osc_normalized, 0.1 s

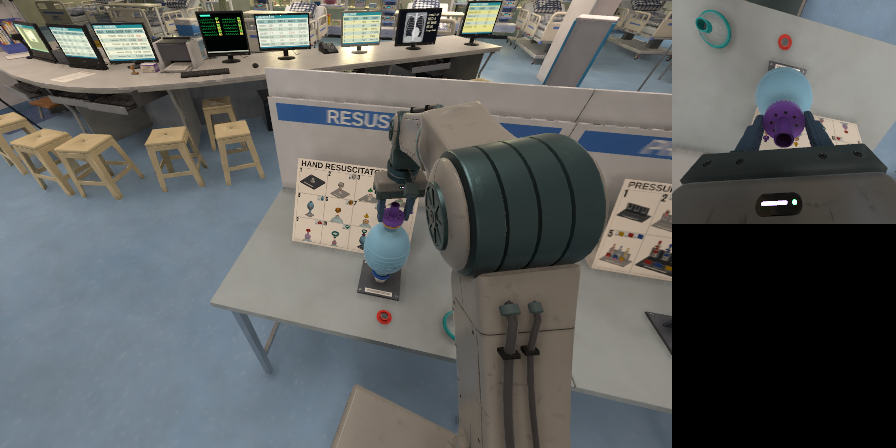R 510 260 284, 0 0 -100, -49 87 0, 56. Base. Camera -3 184 735, 65 30 -69, 42 -91 0

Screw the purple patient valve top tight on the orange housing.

[0.004, 0.002, 0.025, 0.000, 0.000, -0.014, -0.27, 0.000, 0.000, 0.000]
